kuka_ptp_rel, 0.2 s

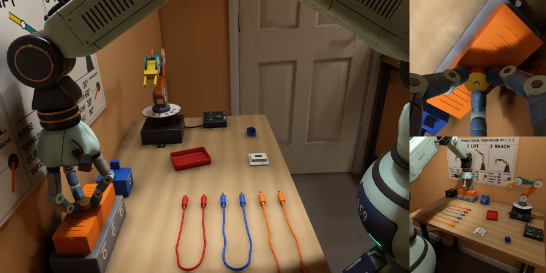R joints -5 44 67 -1 61 -3, 608 56 102, 0 0 -100, 99 14 0, 19, tips 0 -19 145, 14 10 145, -14 9 144. Torso joints 265. Base. Camera 371 509 433, 3 -90 -43, -100 0 -6

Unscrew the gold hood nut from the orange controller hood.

PTP_REL {A1 0.04, A2 0.02, A3 -0.04, A4 0.02, A5 0.04, A6 -2.88}
GRIP(4.5)
SET_index({index_x 1.0, index_y -0.1, index_z 0.0})
